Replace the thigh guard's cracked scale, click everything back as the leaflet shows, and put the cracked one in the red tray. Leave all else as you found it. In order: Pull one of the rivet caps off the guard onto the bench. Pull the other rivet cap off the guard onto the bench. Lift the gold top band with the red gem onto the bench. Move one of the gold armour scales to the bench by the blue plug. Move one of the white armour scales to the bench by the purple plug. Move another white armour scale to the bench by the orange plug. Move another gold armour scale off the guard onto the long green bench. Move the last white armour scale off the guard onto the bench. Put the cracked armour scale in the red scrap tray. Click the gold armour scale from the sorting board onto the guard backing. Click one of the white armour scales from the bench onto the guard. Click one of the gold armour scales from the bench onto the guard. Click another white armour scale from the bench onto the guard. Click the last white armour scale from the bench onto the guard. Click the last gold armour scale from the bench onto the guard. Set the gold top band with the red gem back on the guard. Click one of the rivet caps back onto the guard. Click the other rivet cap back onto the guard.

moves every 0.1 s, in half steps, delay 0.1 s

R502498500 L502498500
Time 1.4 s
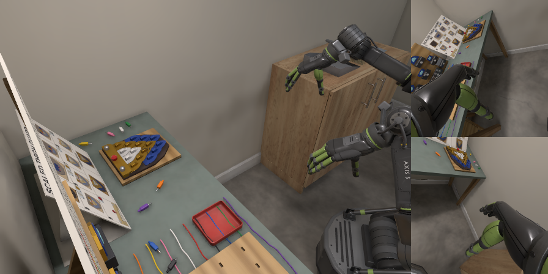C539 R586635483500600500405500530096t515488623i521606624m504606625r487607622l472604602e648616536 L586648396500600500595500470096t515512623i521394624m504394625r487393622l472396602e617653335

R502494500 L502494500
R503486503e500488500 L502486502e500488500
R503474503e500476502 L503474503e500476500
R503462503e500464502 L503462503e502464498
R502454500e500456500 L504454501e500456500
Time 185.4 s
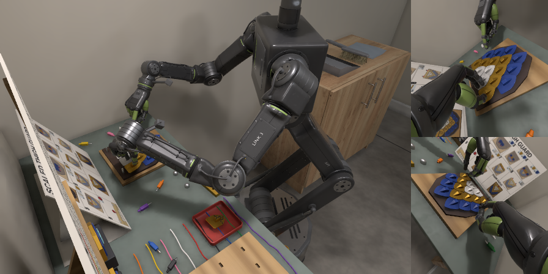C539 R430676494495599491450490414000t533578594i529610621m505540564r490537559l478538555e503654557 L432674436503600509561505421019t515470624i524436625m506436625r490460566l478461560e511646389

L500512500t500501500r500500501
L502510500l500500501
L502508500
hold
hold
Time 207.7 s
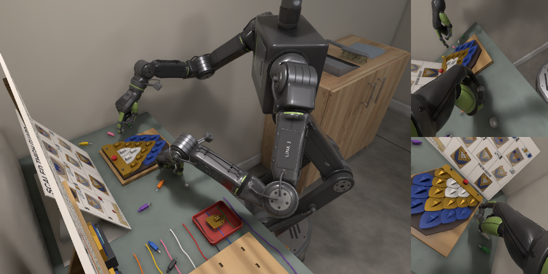C539 R421673489498600498429497429000t533578594i529610621m505540564r490537559l478538555e495645554 L468681432500600500560500420004t518467606i518441609m506456564r490459557l479459552e543651373

L482422506
L452442520i503513493m500499499r499499499l500499499e430500527
L423470534
L404488542
L400494545
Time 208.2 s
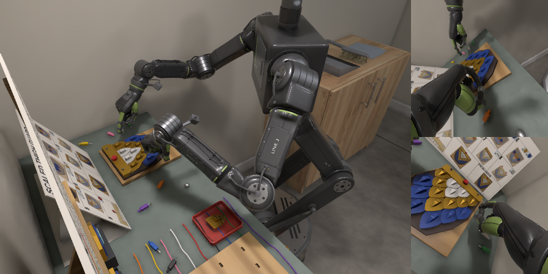C539 R421673489498600498429497429000t533578594i529610621m505540564r490537559l478538555e495645554 L453671438500600500560500420005t518468607i522441609m506455562r490458556l478458551e524650382

L402496546
L402496544
L404498542
L403498540
L401500539
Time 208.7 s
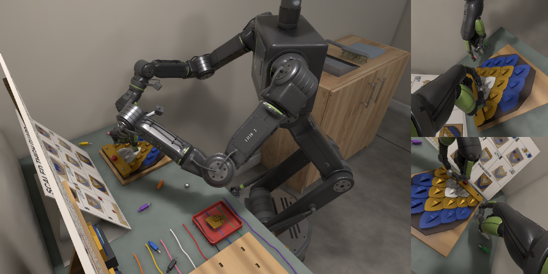C539 R421673489498600498429497429000t533578594i529610621m505540564r490537559l478538555e495645555 L425670450501600500560499420005t518468607i522441609m506455562r490458556l478458551e502644400

L401502539
L412506536
L430508529
L459520517
L484530507
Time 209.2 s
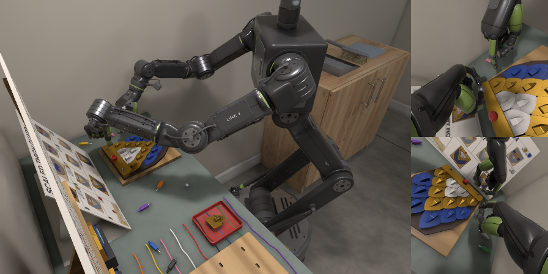C539 R421673489498600498429497429000t533578594i529610621m505540564r490537559l478538555e495645555 L404674458501600500560499420005t518468607i522441609m506455562r490458556l478458551e488631418

L496524501t502490494r500499500
hold
R502498500 L502500500
L504500499
hold
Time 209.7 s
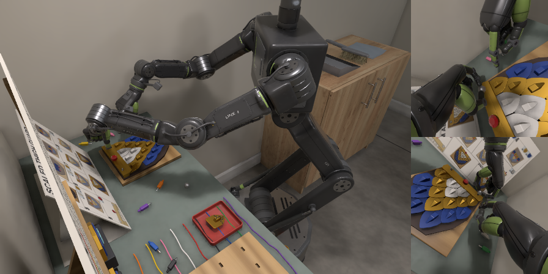C539 R421673489498600498429497429000t533578594i529610621m505540564r490537559l478538555e495645555 L403676458500600500560500420005t519468607i522441609m506455562r490457556l478458551e488632419

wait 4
L504496499
hold
L504498499
hold
hold
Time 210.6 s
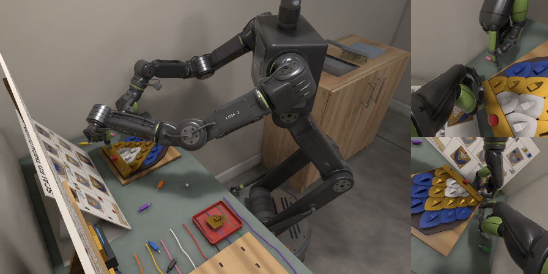C539 R421673489498600498429497429000t533578594i529610621m505540564r490537559l478538555e495645555 L403677458500600500560500420005t519468607i522441609m506455562r490457556l478458551e488632419

hold
L498500498
L497502497
L498504500
L502506500
L504508501
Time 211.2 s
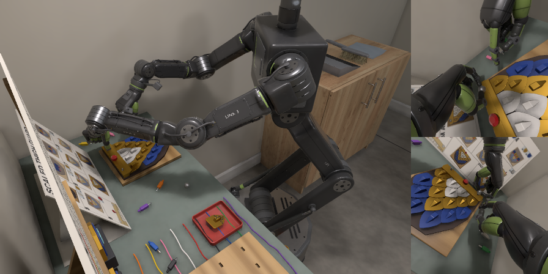C539 R421673489498600498429497429000t533578594i529610621m505540564r490537559l478538555e495645555 L402678457500600500560500420005t519468607i522441609m506455562r490457556l478458551e488632420

L504510501
L504514501
L502518500
L502522498
L504520499
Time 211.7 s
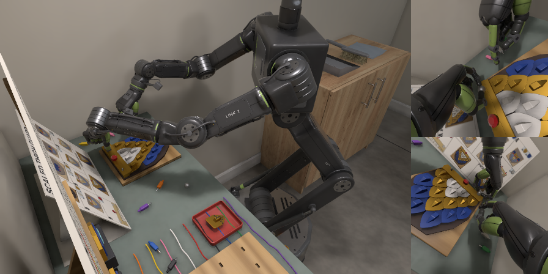C539 R422673489498600498429497429000t533578594i529610621m505540564r490537559l478538555e495645555 L402680458499600500560500420005t519468607i522441609m506455562r490457556l478458551e487632421

L505512497
Lt502490495i499513492
hold
hold
Lt501491496
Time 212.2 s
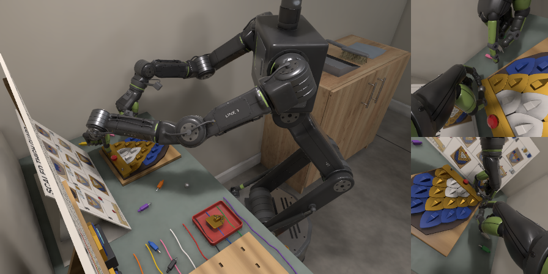C539 R421673489498600498429497429000t533578594i529610621m505540564r490537559l478538555e495645555 L402680458499600500560501420005t520468606i523441609m506455562r490457556l478458551e487631421

L506510499t500496498i498506496
Lt500501500i499500500
L506506499t500503500i500498500
L506486499t500506502i501496501
L509464496t499508500i500489500m500501504r500501502l500501501
L533452481t498505500i497490499m500501506r500500504l501502505
L563458467t498502499i497494499r500501504l500502504
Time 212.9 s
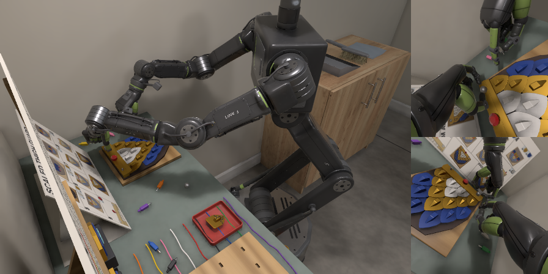C539 R421673489498600497429497429000t533578594i529610621m505540564r490537559l478538555e495645555 L405675456499600500560500420017t519475606i522432608m506456566r490458558l478459552e489634416

L586476456i496500500m500500506r500502506l501502504
L594488454t499499500m500500506r500502505l500501504
L597496452i498501500r500500503
L595498452i498500499r500500502l500499503
L594500454m500500501r500500502l501500502
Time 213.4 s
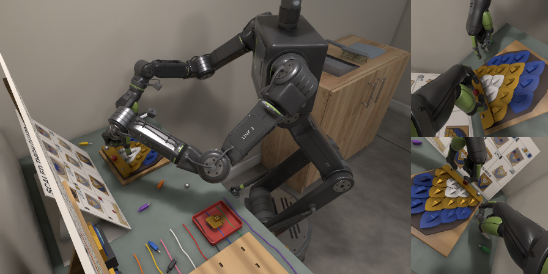C539 R421673489498600498429497429000t533578594i529610621m505540564r490537559l478538555e495645555 L431671442499600500560501420016t518475606i517431608m506456573r490459564l478461559e507646395

L594498456
L594498454
L593500453
L593500453
L593500453
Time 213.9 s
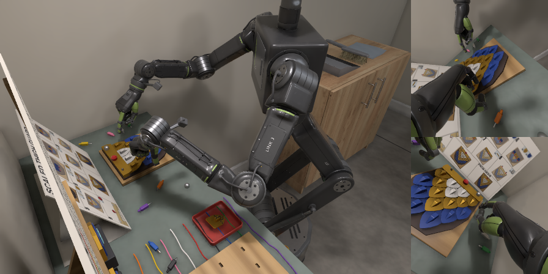C539 R421673489498600498429497429000t533578594i529610621m505540564r490537559l478538555e495645555 L454672431499600500560500420016t518474606i517431607m506456574r490459566l479461560e529649378

L595498452
L593500451
L581510459498502498500
L565522467
L541536481
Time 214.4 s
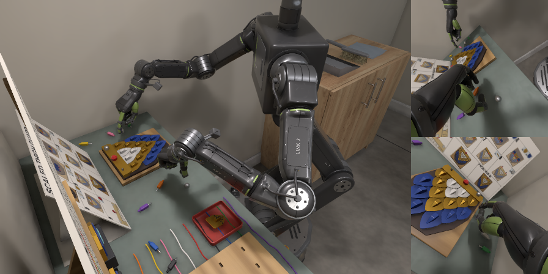C539 R422673489498600498429497429000t533578594i529610621m505540564r490537559l478538555e495645555 L476674419499600499560500420016t518474606i517431607m506456574r490459566l479461560e553641364

L523544491
L511544498
L504538501
L502522502
L502506502
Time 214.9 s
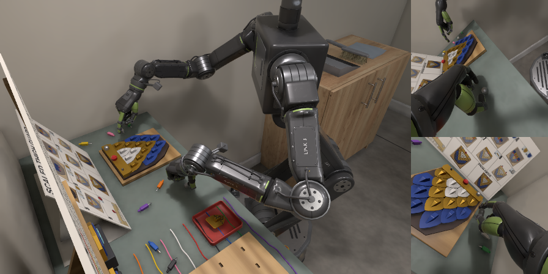C539 R421673489498600498429497429000t533578594i529610621m505540564r490537559l478538555e495645555 L479685418500600499559500420016t518474606i517431607m506456574r490459566l479461560e559643365

hold
L504498501
hold
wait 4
L499498504
hold
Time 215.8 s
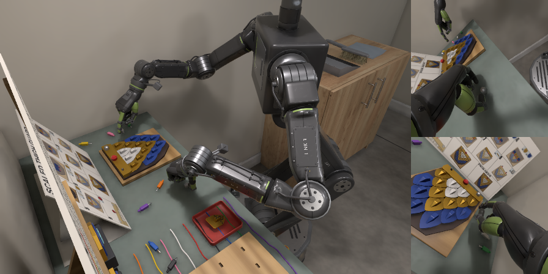C539 R421673489498600498429497429000t533578594i529610621m505540564r490537559l478538555e495645555 L479685418500600499559499420016t518474606i517431607m506456574r490459566l479461560e559643365

hold
hold
L503508503500498500500
L503516505
L503518505
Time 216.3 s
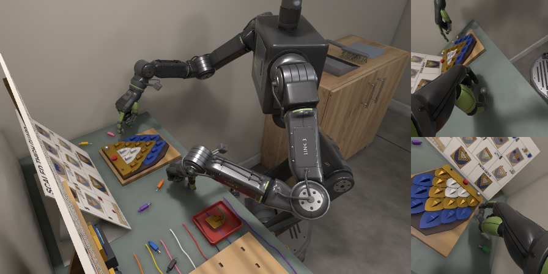C539 R421673489498600498429497429000t533578594i529610621m505540564r490537559l478538555e495645555 L479686418500600499560499420016t518474606i517431607m506456574r490459566l479461560e559644366

L502514502
L502508500
hold
hold
Lt500495500i501505500
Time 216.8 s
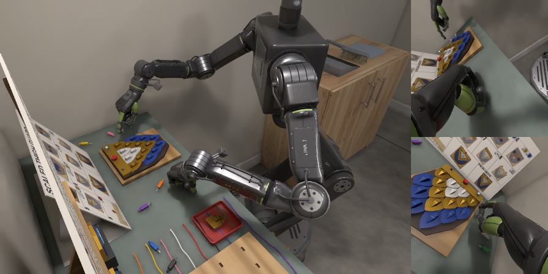C539 R421673489498600498429497429000t533578594i529610621m505540564r490537559l478538555e495645555 L479689418500600499560499420016t518474606i517431607m506456574r490459566l479461560e560645367

hold
hold
Li500505500
hold
Lt500499500i500505500
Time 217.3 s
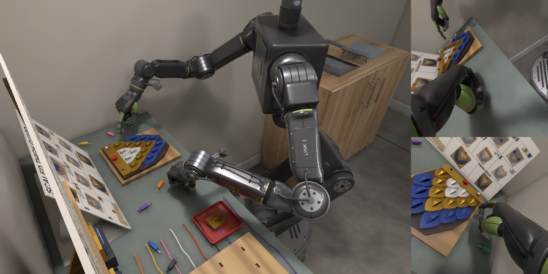C539 R421673489498600498429497429000t533578594i529610621m505540564r490537559l478538555e495645555 L479689418500600499560499420007t518469606i518438608m506456574r490459566l479461560e560645367

Lt500498500i501505500
Lt500497500i500501500
Lt500498498i500503498l500500499
Lt501494496i501506496m500500497r500500497l500500498
Lt501491495i502510494l501500497
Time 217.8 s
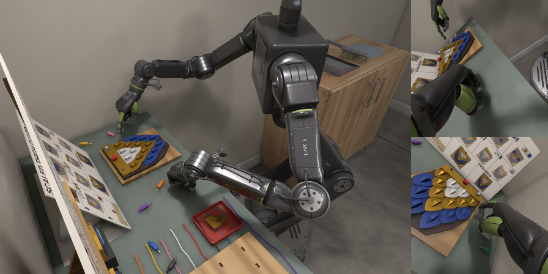C539 R421673489498600498429497429000t533578594i529610621m505540564r490537559l478538555e495645555 L479689418500600499560499420005t518468606i518440608m506456573r490459565l479461559e559645367

Lm500500497r500500497
L502498502t500490496i502512495m500500497r500500497l501499497
Lm500500497
Li502512494m500500497r500500497l500500498
Lm500500497r500500497l500500498
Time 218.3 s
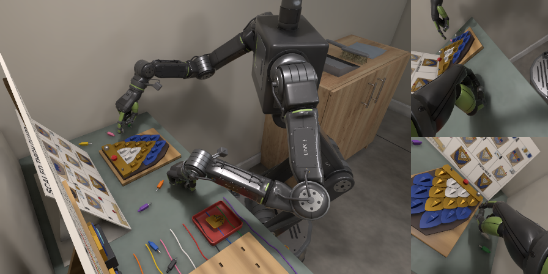C539 R421673489498600498429497429000t533578594i529610621m505540564r490537559l478538555e495645555 L479689418500600499560500420005t518468606i518440608m506456568r490459561l479460555e559645367

L502494500
L502486500m500500497r500499497l500499498
L500468500
L500450500e490490492
L495432503m500499498r500499499l500499499
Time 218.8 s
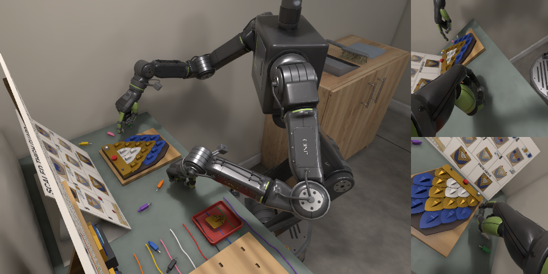C539 R421673489498600498429497429000t533578594i529610621m505540564r490537559l478538555e495645555 L479683418500600499560500420005t518468607i518440608m506456564r490459557l479460552e558643365

L482424506
L450442511
L420470517r499499499l500499499
L404488524
L402494527
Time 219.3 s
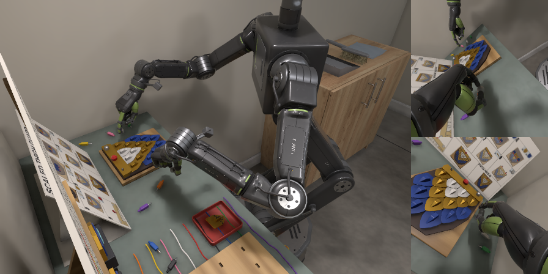C539 R421673489498600498429497429000t533578594i529610621m505540564r490537559l478538555e495645555 L463671421501600499560499420005t518468607i518440608m506455563r490458556l478458551e539644369

L400496527
L400496527
L400498525
L400500525
L411502521
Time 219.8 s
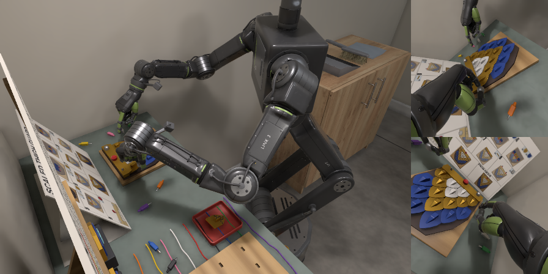C539 R421673489498600498429497429000t533578594i529610621m505540564r490537559l478538555e495645555 L435671428501600500560499420005t518468607i518440608m506455563r490457556l478458551e514644384

L429506517
L457518509
L483528502
L498522498
L502508498
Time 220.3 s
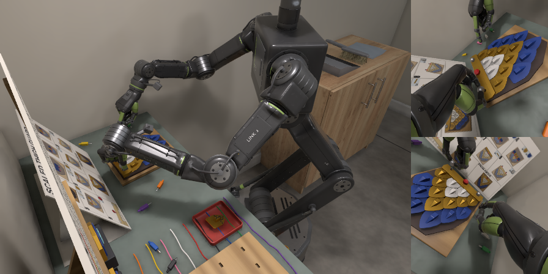C539 R421673489498600498429497429000t533578594i529610621m505540564r490537559l478538555e495645555 L424676430500600499560499420005t518468607i518440608m506455563r490457556l478458551e507643391

hold
hold
hold
L502502502
L500506502
L499508504
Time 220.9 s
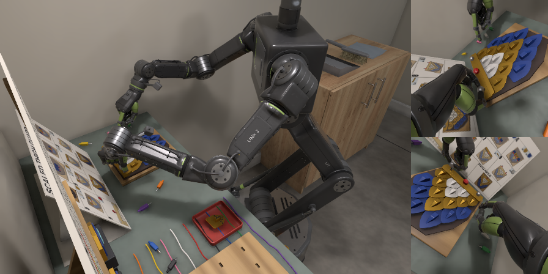C539 R421673489498600498429497429000t533578594i529610621m505540564r490537559l478538555e495645555 L424678429500600499560499420005t518468607i518440608m506455563r490457556l478458551e507644391

L500506502
L502508502
L502508500
L502510500
L502508500
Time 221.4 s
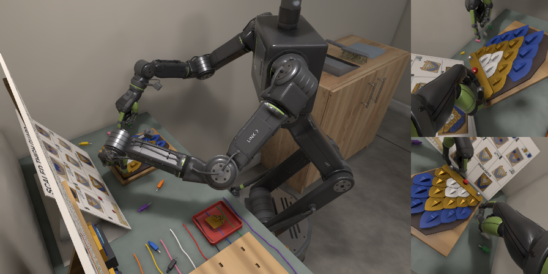C539 R421673489498600498429497429000t533578594i529610621m505540564r490537559l478538555e495645555 L423680430500600499560500420005t518468606i518440608m506455563r490457556l478458551e507644392

L502510500
L502514500
L502516500
hold
Lt499491496i503512493
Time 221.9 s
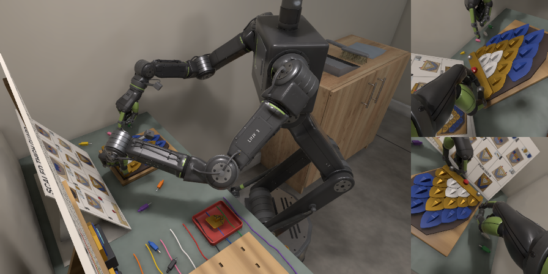C539 R422673489498600498429497429000t533578594i529610621m505540564r490537559l478538555e495645554 L424680430499600500560500420005t519467606i518440608m506455563r490457556l478458551e507645392

hold
hold
R500492498 Lt498494498i500509496
R500486498 Lt499498500i499503499
R501480496 L504512501t500501500i499499500
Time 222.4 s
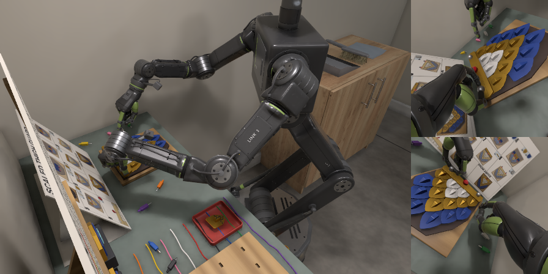C539 R422672489498600498429497429000t533578594i529610621m505540564r490537559l478538555e494644554 L423680430500600500560500420005t519468606i520440608m506455563r490457556l478458551e507645392

R499476494 L504506501t500504500i499497500
R497472493 L502488500t500506501i499494500m500500501
R499470494 L504464501t499503501i499497500m500501503r500501502l500501501
R502468492 L514436503t499506501i499493500m500501505r500502503l500500503
R502468492 L530424503t498505500i498494500m500500506r500502506l501502505
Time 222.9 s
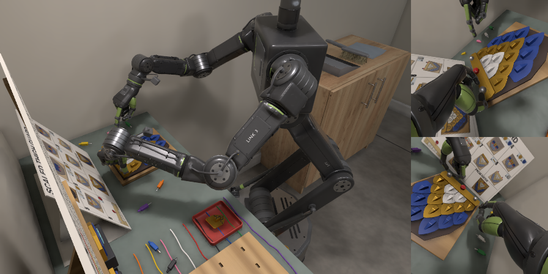C539 R421665487498600498429497429000t533578594i529610621m505540564r490537559l478538555e492641553 L424674430500600499560499420013t518473606i518434608m506456566r490459558l478459552e507643391

R502470492 L551424501t498508500i498491500m500500506r500501504l501503504
R502472492 L566430498t499504500i499495500m500500505l501502504
R500470492 L576434499t499508502i499492501m500501504r500500502l501501504
R497470493 L580434501t499505501i499495500
R497472493 L579438503t498509508i499492507m500500502r500500502
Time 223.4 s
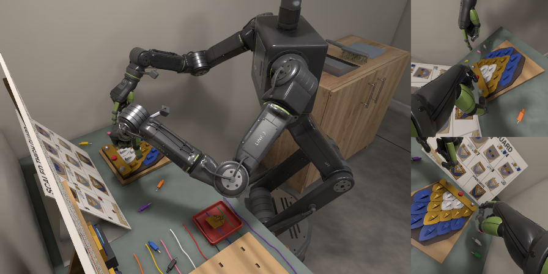C539 R420658484498600498429497429000t533578594i529610621m505540564r490537559l478538555e489638550 L442655430499600499560500420029t516484608i516423608m506457573r490460563l479461559e514641381

R499474494 L572444506t499504503i499496503m500500501r500500502l500500501
R501480496 L556458506t499506508i500496508r500500502
R500486500 L538472504i500496505r500500502
R500490500 L518484504
L506494501
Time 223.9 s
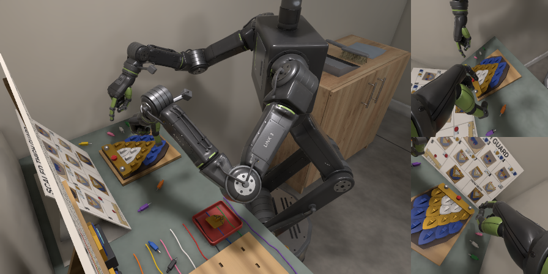C539 R420653483498600498429497429000t533578594i529610621m505540564r490537559l478538555e488635549 L454646430500600499560500420040t515491616i515415618m506456574r490460566l478461560e518639375

R502498502 Lt500501501
hold
hold
hold
hold
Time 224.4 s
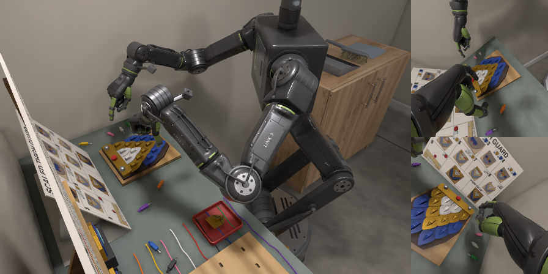C539 R420653483498600498429497429000t533578594i529610621m505540564r490537559l478538555e487635549 L454646430500600499560499420042t515492617i515414618m506456574r490460566l478461560e518639375

hold
hold
hold
hold
hold
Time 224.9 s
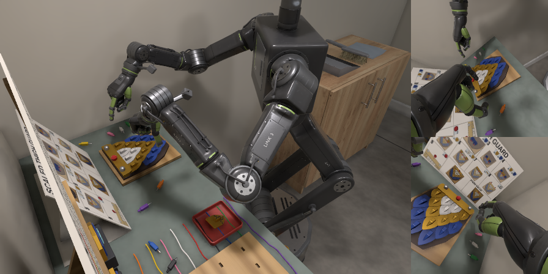C539 R420653483498600498429497429000t533578594i529610621m505540564r490537559l478538555e488635549 L454646430500600499560499420042t515492617i515414618m506456574r490460566l478461560e518639375

done
